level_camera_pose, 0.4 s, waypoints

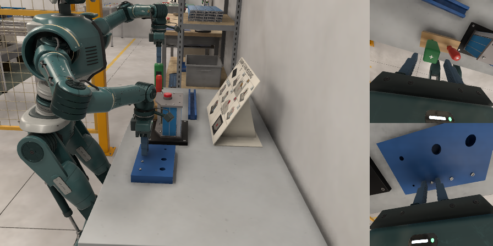R -118 545 1048, 0 100 0, -1 0 -100, 22. L -108 338 1567, 0 100 0, 7 0 -100, 66. Base. Camera 1390, 1 39 92, 100 -4 0
R471636512500600500499500400022 L473585642500600500507500400066 B500500500

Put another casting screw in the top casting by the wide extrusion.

R471637512500600500499500400022
